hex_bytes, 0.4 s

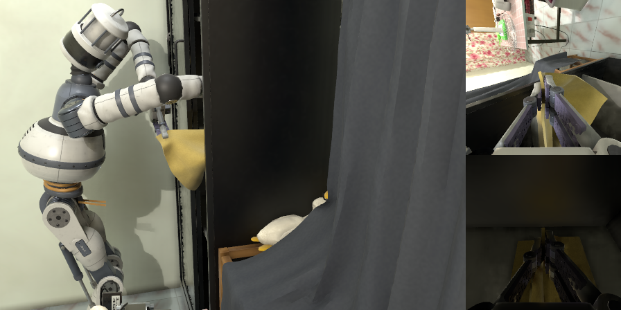R 176 427 1686, 80 58 18, 23 0 -97, 3. L -232 437 1586, 30 59 -75, -14 80 58, 3. Camera 1406, 0 31 95, 100 1 0

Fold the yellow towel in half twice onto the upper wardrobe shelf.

78176E8648667E27B5FF08038D17E68648057F9FFF
